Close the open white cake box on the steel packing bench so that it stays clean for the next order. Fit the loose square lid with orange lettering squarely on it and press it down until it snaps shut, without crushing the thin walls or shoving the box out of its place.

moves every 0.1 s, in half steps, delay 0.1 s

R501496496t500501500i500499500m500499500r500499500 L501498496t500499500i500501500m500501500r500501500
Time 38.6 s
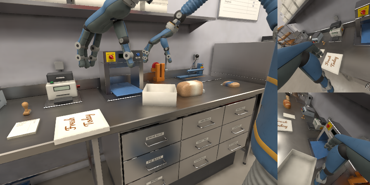C518 R532526522497600498406498534154t526483696i537667699m507668700r478668694e651396482 L472516397499600497595500467154t526517696i537333698m507332700r478331694e550416289

R492500489t500504501i500496501m500495500r500495500 L497502494t500496501i500504501m500505500r500505500
R476508480t500505501i500494501m500494500r500494500 L486512492t500495501i500505501m500506500r500506500
R453520464t500510501i500492501m500488500r500489500 L473526485t500490501i500508501m500512500r500511500
R430532448t500509501i500494500m500494500r500495500 L457540477t500491501i500507500m500506500r500506500
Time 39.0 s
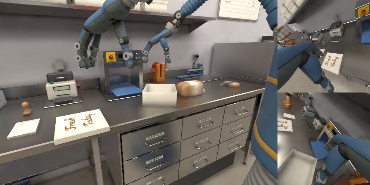C518 R530527520498600498406498534145t527489698i537660700m507660700r478661694e648397481 L471517397499600497594500467145t527511698i537340700m507340700r478339694e549417289

R409542435t500513500i500489500m500489500r500489500 L446552471t500487500i500511500m500511500r500511500
R397550425t500503500i500499500m500499500r500494500 L437558469t499495500i500510500m500506500r500506500
R391552422t500508501i500496501m500496500r500493500 L435562467t500489500i500512500m500512500r500512500
R390554420t500505500i500494500m500494500r500495500 L433564467t500497500i500501500m500501500r500506500
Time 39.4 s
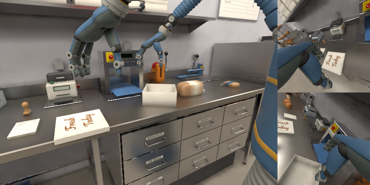C518 R517534512499600498406500534129t527499698i537654700m507653700r478652694e636400477 L463525393500600497594499467124t526500698i537352700m507349699r478349694e546422289

R390554418t500511500i500490500m500488500r500488500 L433564467t500490501i500502501m500502500r500505500
R389552416t500508499i500491499m500488500r500488500 L432564470t500495500i500507500m500506500r500505500
R387552415503500506500t500509500i500490500m500488500r500488500 L430564470t500490500i500510500m500512500r500512500
R387550413t500510500i500489500m500488500r500488500 L428566470t500492499i500508499m500512500r500512500
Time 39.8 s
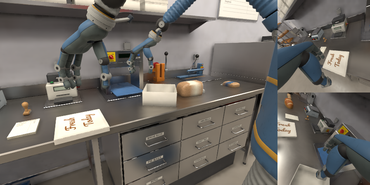C518 R500542500499600498406500534105t527510698i537642700m507641700r478639694e619406468 L452535389501600497594498467107t527491699i537359700m507357700r478357694e540429289

R387552415t500510500i500488500m500488500r500488500 L426566471503500506500t500491500i500510500m500512500r500512500
R385552413t500509500i500489500m500488500r500488500 L428566470t500491500i500511500m500512500r500512500
R385552415t500509500i500488500m500488500r500488500 L430566472t500490500i500512500m500512500r500512500
R387550415t500509500i500488500m500488500r500495500 L432564474501498504500t500491500i500512500m500512500r500512500
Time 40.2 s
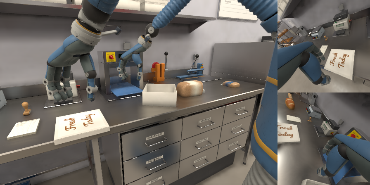C518 R480552485499600499406500534075t527523698i537625700m507623700r478622694e599418455 L439547384500600497594499467077t527478698i537374700m507375700r478376694e534441289

R389550416501498506500t500509500i500494500m500495500r500495500 L432564474t500491500i500511500m500505500r500505500
R391550416t500508500i500494500m500496500r500497500 L432564474501498504500t500491500i500505500m500505500r500504500
R394552417t500503499i500495499 L432564472t500499500i500502500m500502500
R394554419t500510498i500490498m500495499 L432566472t500492499i500506499m500506499
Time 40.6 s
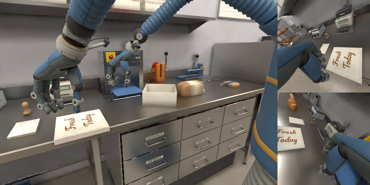C518 R465559474499600498406500534058t527532698i537617700m507616700r478617694e590428447 L430556380500600497594499467059t527468698i537383700m507382700r478383694e530448290

R397556423t500502500i500498500m500499500 L434566473t500499500i500502500m500501500
R400556429501500508500t500507499i500497500m500498499 L439566474t500490498i500505499m500502499
R409554437t500497501i500505501m500502500 L445562477t500501500i500498500m500499500
R423550445 L454556480
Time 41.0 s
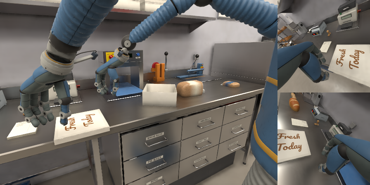C518 R447570461499600499406499534048t527538697i537612699m507613699r478616694e577449437 L418568375500600497594499467049t527462697i537388699m507385699r478384694e526463293

R439542456 L465548486501500506500
R454534468i500501500 L476538490
R470524479 L487526494
hold
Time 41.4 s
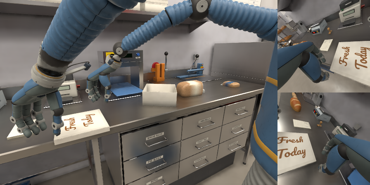C518 R439576455498600499406499534054t527535698i537615700m507615699r478616694e574460434 L413575373499600498594500467055t527465698i537385699m507384699r478384694e524469294

hold
hold
hold
L504496501
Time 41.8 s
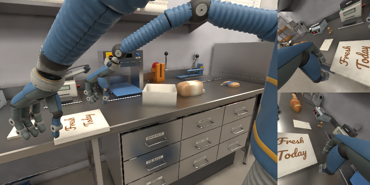C518 R437577454496600499406497534055t527535698i537615700m507615699r478616694e573463433 L412577373498600498594501467055t527465698i537385699m507384699r478384694e524471294

hold
R504508501 L504510501
R506526499 L509528503
R506544497 L509546504
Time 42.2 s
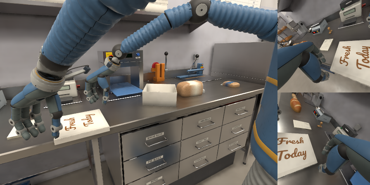C518 R437578454496600499406496534055t527535698i537615700m507615699r478616694e573463433 L412577373498600498594501467055t527465698i537385699m507384699r478384694e524471294

R504556491 L510558508
R501556486 L511556514e496556543
R498548480 L512546522e498552545
R497532474 L515532528
